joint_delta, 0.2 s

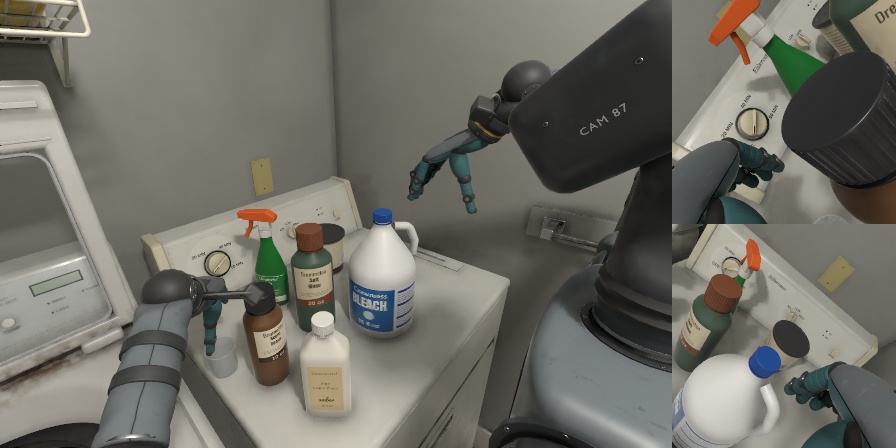R joints 9 127 34 117 120 -76 43, 343 -220 1224, 0 0 -100, 100 0 0, 96, tips 15 -12 123, 21 106 124, 4 106 125, -13 107 122, -28 104 102. L joints 73 42 -57 84 71 -60 -5, 594 146 1024, 23 -3 -97, -76 61 -20, 96, tips 15 11 124, 21 -104 125, 4 -105 125, -12 -105 122, -28 -103 103. Torso joints 730. Camera 88 300 1430, 66 -63 -41, -71 -71 -4

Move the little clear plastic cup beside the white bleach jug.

L464504495507483533500495t500495501i500505500m500505500r500505500l500501501
